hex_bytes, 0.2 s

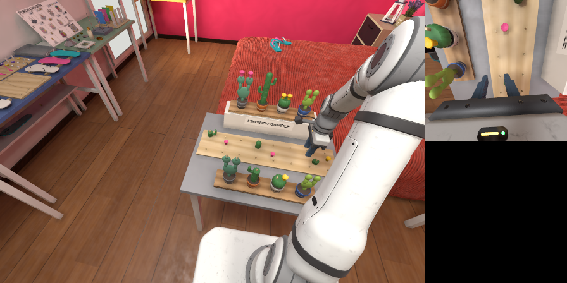R 393 613 465, 0 100 0, 21 0 98, 36. Base. Camera 752, 0 77 64, 100 0 0

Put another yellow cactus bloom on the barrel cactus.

6128D685E800800800ABC800800800
